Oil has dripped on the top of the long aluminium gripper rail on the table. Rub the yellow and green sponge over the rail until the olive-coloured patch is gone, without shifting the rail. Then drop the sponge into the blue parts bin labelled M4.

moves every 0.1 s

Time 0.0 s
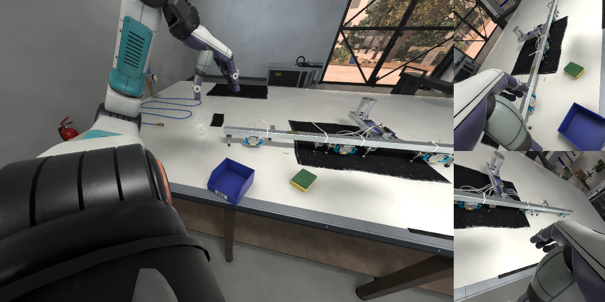C538 R621536308501600501585499552093t515490622i521603619m504605623r487605619l472601598e601501211 L493529352499600499415499447093t515510622i521397619m504395623r487394619l472398598e427548340

hold
hold
L501500500499500500500
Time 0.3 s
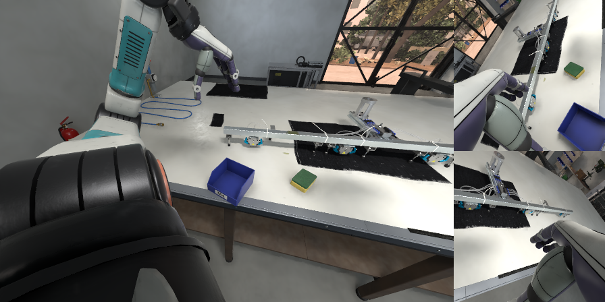C538 R621536308501600501585498552093t515490622i521603619m504605623r487605619l472601598e601501211 L493529352499600499415499447093t515510622i521397619m504395623r487394619l472398598e427548340

L502502501498499500500
L503504502497498499500
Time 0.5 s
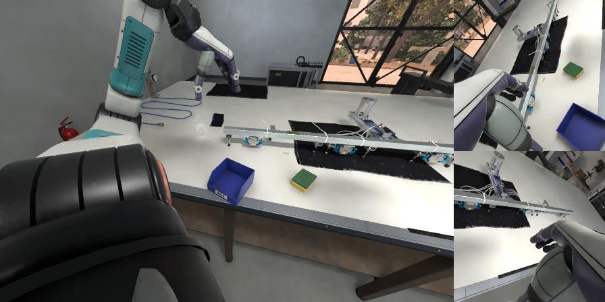C538 R621536308501600501585499552093t515490622i521603619m504605623r487605619l472601598e601501211 L493529352499600498415498447093t515510622i521397619m504395623r487394619l472398598e427547341

L504505502496497499500e504506501
R499499499 L505507502494496499500e506507502
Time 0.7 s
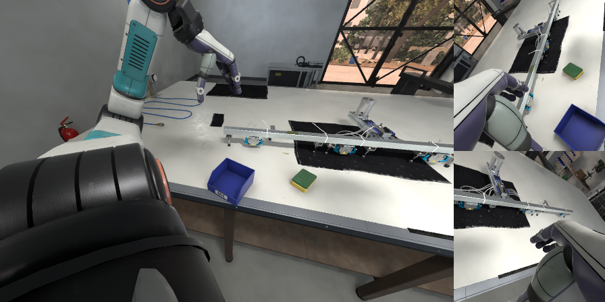C538 R621537308501600501585498552093t515490622i521603619m504605623r487605619l472601598e602501211 L494531353500600494417497444093t515510622i521397619m504395623r487394619l472398598e428549341

L507509503493496499500e505507501
L509510503492495499500e507507502
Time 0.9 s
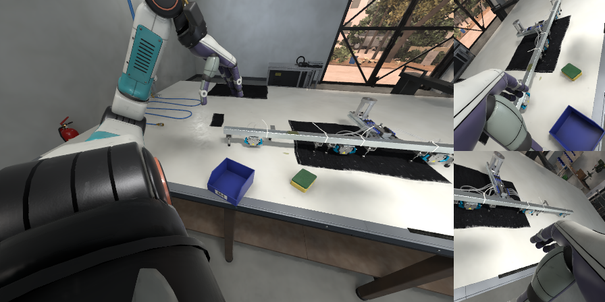C538 R621536308501600501585498552093t515490622i521603619m504605623r487605619l472601598e602501211 L496533353501599488419494442093t515510622i521397619m504395623r487394619l472398598e429550341

R500499500 L510511503491494499500e507508502
L512513504490494499500e508509502
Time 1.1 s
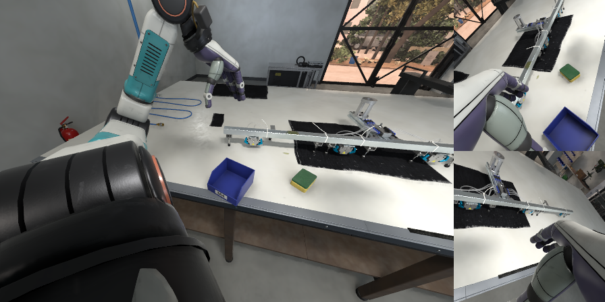C538 R621536308501600501585499552093t515490622i521603619m504605623r487605619l472601598e602501211 L498535353502598482421491439093t515510622i521397619m504395623r487394619l472398598e431552342

L514514504489494499500e510510502
L516516503488493499500e511511502
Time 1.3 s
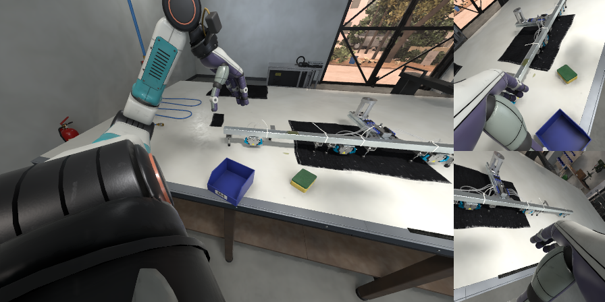C538 R621536308501600501585498552093t515490622i521603619m504605623r487605619l472601598e601501211 L502539354504596472425485436093t515510622i521397619m504395623r487394619l472398598e433554342

L519518502488492500500e511512502
L521519501487492500500e515511503
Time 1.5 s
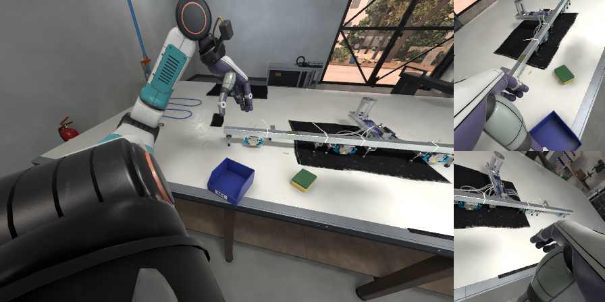C538 R621536308501600501585498552093t515490622i521603619m504605623r487605619l472601598e601501211 L507543354506593463429478433093t515510622i521397619m504395623r487394619l472398598e435556343

L523519501487492501500e518510504
L525520500487492502500e519511504
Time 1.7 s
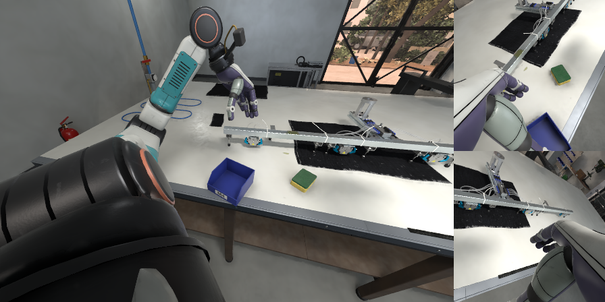C538 R621536308501600501585498552093t515490622i521603619m504605623r487605619l472601598e601501211 L511546354507589456432472432093t515510622i521397619m504395623r487394619l472398598e439558343

L528521497487492503500e520510504
L530522496487492504500e521509504
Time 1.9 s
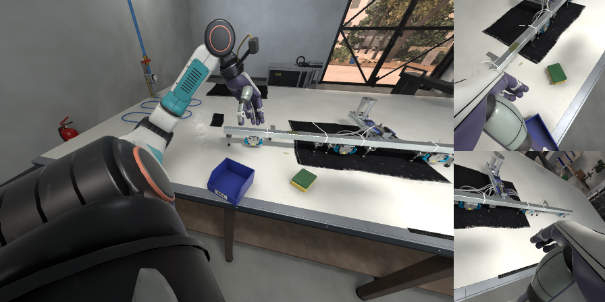C538 R621536308501600501585498552093t515490622i521603619m504605623r487605619l472601598e601501211 L519552353508583445439461432093t515510622i521397619m504395623r487394619l472398598e444560344

L532522494488491504500e523510503
L533522492489491505500e526507504
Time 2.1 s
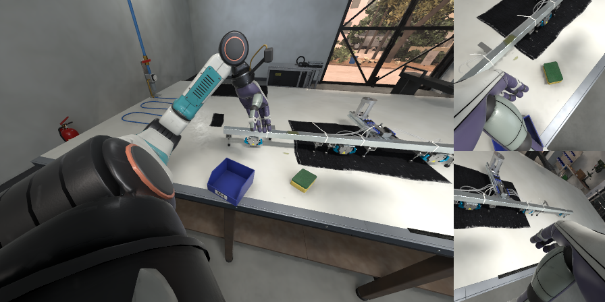C538 R621536308501600501585498552093t515490622i521603619m504605623r487605619l472601598e601501211 L526557351509578438445452432093t515510622i521397619m504395623r487394619l472398598e449562345

L534522490490492507500
L535522488491492508500
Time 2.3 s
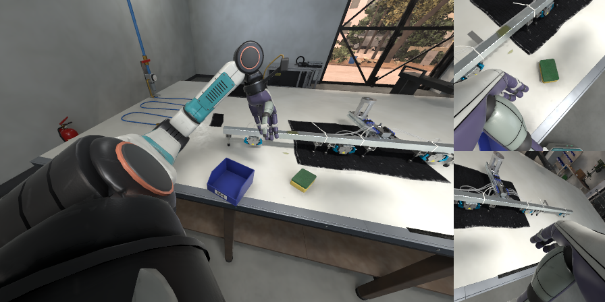C538 R621536308501600501585498552093t515490622i521603619m504605623r487605619l472601598e602501211 L534562349508573432452443433093t515510622i521397619m504395623r487394619l472398598e455563347

L535521487492491509500e528502504
R500500500 L534521486493491509500e526499504
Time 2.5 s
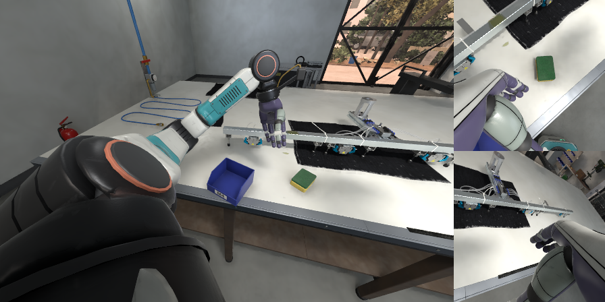C538 R621536308501600501585498552093t515490622i521603619m504605623r487605619l472601598e601501211 L542566345507569428461436434093t515510622i521397619m504395623r487394619l472398598e461564347

L533521485495491510500e527497503
L532521484498491511500e528496503
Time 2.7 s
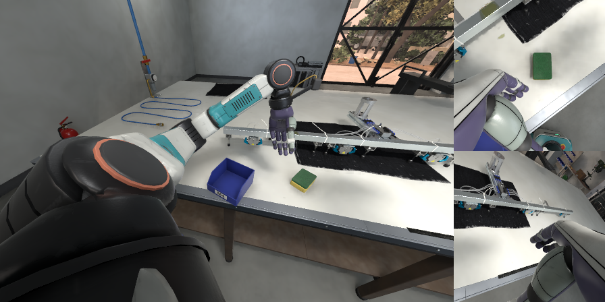C538 R621536308501600501585498552093t515490622i521603619m504605623r487605619l472601598e601501211 L550571342506568427472431434093t515510622i521397619m504395623r487394619l472398598e468563348

L531521484500491511500e528493503
L529520485501491511500e528492502
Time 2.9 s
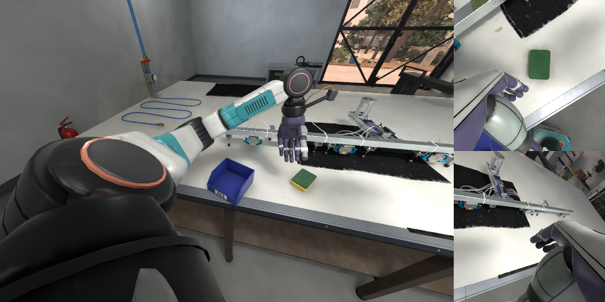C538 R621536308501600501585499552093t515490622i521603619m504605623r487605619l472601598e601501211 L557576339505568427483429432093t515510622i521397619m504395623r487394619l472398598e474562349

L526518486503491511500e528489502
L524518487505491511500e527488502
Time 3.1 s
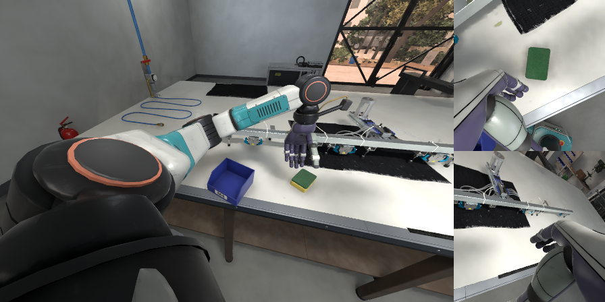C538 R621536308501600501585498552093t515490622i521603619m504605623r487605619l472601598e602501211 L563580336504571429494429429093t515510622i521397619m504395623r487394619l472398598e481559349

L521518490507491511500e526486501
R500499500 L518516493509490510500e524485500
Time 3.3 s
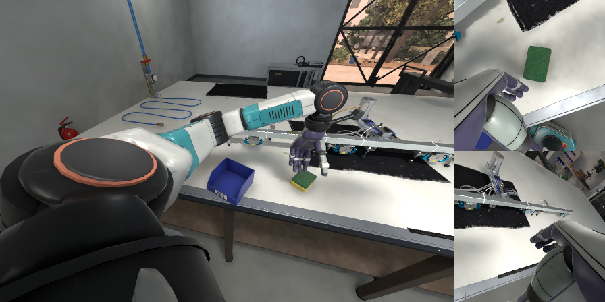C538 R621536308501600501585499552093t515490622i521603619m504605623r487605619l472601598e601501211 L566583334502573432502432427093t515510622i521397619m504395623r487394619l472398598e487556350

L516514496510490509500e523484500
L513513499511490508500e521482500
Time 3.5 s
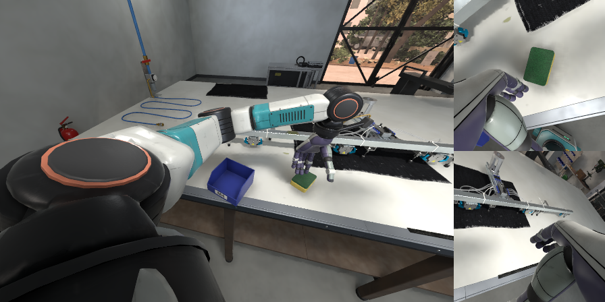C538 R621536308501600501585499552093t515490622i521603619m504605623r487605619l472601598e602501211 L571588333502580440515440421093t515510622i521397619m504395623r487394619l472398598e492552350

L511512504512490508500e520482499
L509510506513491507500e519482498
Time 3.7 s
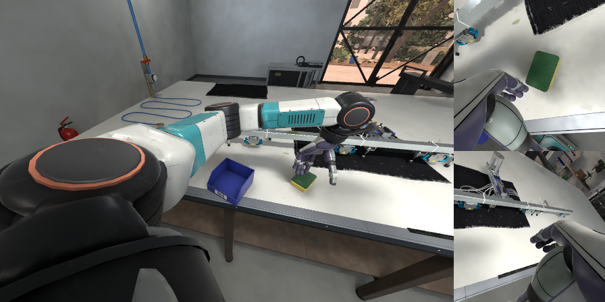C538 R621536308501600501585499552093t515490622i521603619m504605623r487605619l472601598e601501211 L573591335501585448525449418093t515510622i521397619m504395623r487394619l472398598e497548349

L507507508514491506500e517482498
L505505511514491504500e515482498
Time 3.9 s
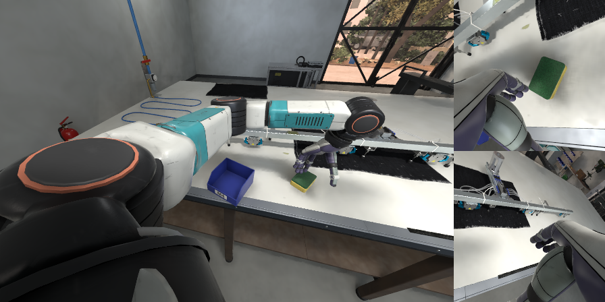C538 R621536308501600501585499552093t515490622i521603619m504605623r487605619l472601598e601501211 L575593337500591458533460415093t515510622i521397619m504395623r487394619l472398598e501544349

L504503514514491504500e513482498
L503501514514492503500e511481498
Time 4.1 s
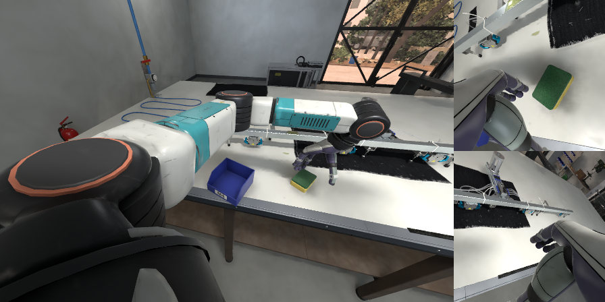C538 R621536308501600501585499552093t515490622i521603619m504605623r487605619l472601598e602501211 L576594341500595467540470413093t515510622i521397619m504395623r487394619l472398598e504540348

L502500515513492502500e509483498
L501498516512493502500e509486497
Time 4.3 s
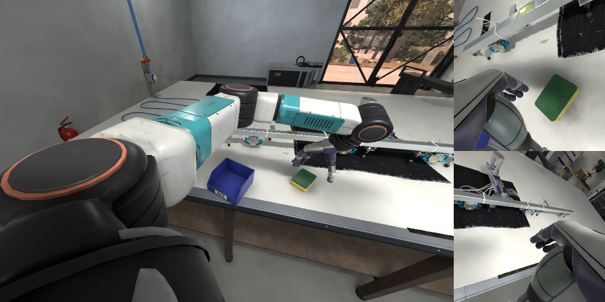C538 R621536308501600501585499552093t515490622i521603619m504605623r487605619l472601598e601501211 L576594345501597477545479413093t515510622i521397619m504395623r487394619l472398598e506537348

L500497515512494502500e508487497
L500496514511494501500e506487498
